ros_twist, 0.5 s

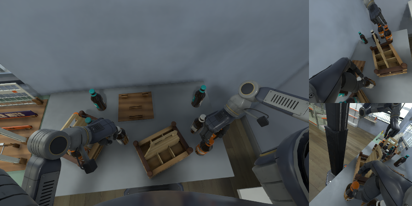R 262 -276 229, -30 -5 -95, -18 98 0, 48, tips 15 15 124, 24 78 125, 6 78 125, -10 41 66, -21 39 59. L 279 137 287, -3 -1 -100, -68 74 1, 0, tips 15 -36 124, 16 -57 126, 6 -44 74, -10 -40 66, -21 -39 60. Base. Head -6 60. Camera 97 -8 857, 49 -5 -87, -10 -99 0

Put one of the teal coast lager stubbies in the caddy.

right_twist: {linear: {x: 0.001, y: 0.000, z: 0.001}, angular: {x: 0.00, y: 0.01, z: -0.01}}
right_gripper: {position: 0.049}
right_thumb: {thumb_x: 0.000, thumb_y: 0.000, thumb_z: 0.000}
right_index: {index_x: 0.000, index_y: 0.000, index_z: 0.000}
right_middle: {middle_x: 0.000, middle_y: 0.000, middle_z: 0.000}
right_ring: {ring_x: 0.000, ring_y: 0.000, ring_z: 0.000}
right_little: {little_x: 0.000, little_y: 0.000, little_z: 0.000}
left_twist: {linear: {x: 0.178, y: 0.057, z: -0.007}, angular: {x: -0.07, y: 0.05, z: 0.13}}
left_gripper: {position: 0.000}
left_thumb: {thumb_x: 0.000, thumb_y: 0.000, thumb_z: 0.000}
left_index: {index_x: 0.000, index_y: 0.000, index_z: 0.000}
left_middle: {middle_x: 0.000, middle_y: 0.000, middle_z: 0.000}
left_ring: {ring_x: 0.000, ring_y: 0.000, ring_z: 0.000}
left_little: {little_x: 0.000, little_y: 0.000, little_z: 0.000}
cmd_vel: {linear: {x: 0.000, y: 0.000}, angular: {z: 0.000}}
head: {pan: 0.00, tilt: 0.00}
